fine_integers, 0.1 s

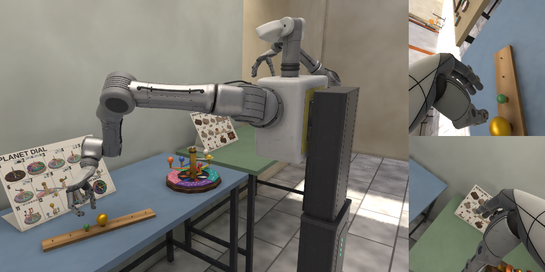R 409 -525 522, 0 0 -100, 100 0 0, 104, tips 9 -10 133, 25 112 135, 7 113 135, -11 113 131. L 569 531 100, -38 -4 -92, 14 -99 -2, 36, tips 14 -24 134, 26 -77 135, 7 -77 135, -11 -43 71. Base. Camera -329 1010 611, 58 -77 -26, -80 -60 -1
40854,-52450,52170,-22200,-22198,-5,10370,877,-991,13309,2489,11226,13491,652,11269,13534,-1138,11309,13134,56949,53136,10007,30601,2253,-6096,3608,1428,-2439,13398,2562,-7657,13527,719,-7678,13512,-1066,-4325,7109,0,0,0

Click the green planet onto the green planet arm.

40851,-52479,52158,-22202,-22199,11,10370,878,-985,13311,2491,11221,13493,655,11266,13535,-1140,11305,13136,57221,53901,9022,30648,2549,-5971,3616,1380,-2390,13349,2572,-7643,13509,717,-7682,13509,-1069,-4317,7068,-1,-1,-2
